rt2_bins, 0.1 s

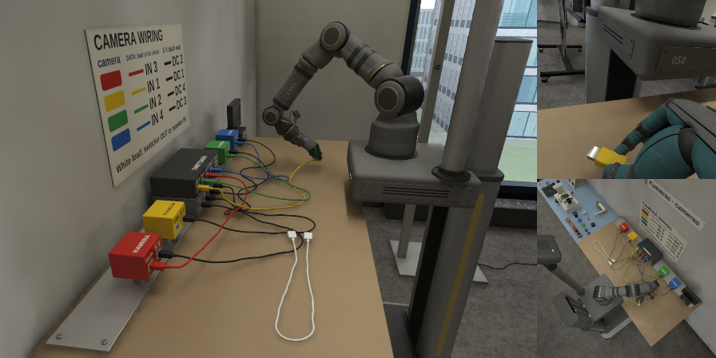R 272 -172 39, -39 -41 -82, -72 70 0, 4, tips 13 26 104, 13 49 106, 6 38 53. Base. Camera 272 1054 495, 13 -90 -41, -99 -14 1

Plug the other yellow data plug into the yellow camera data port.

0 128 128 128 128 128 128 255 128 128 128 128 128 128 128 128 128 128 128 128
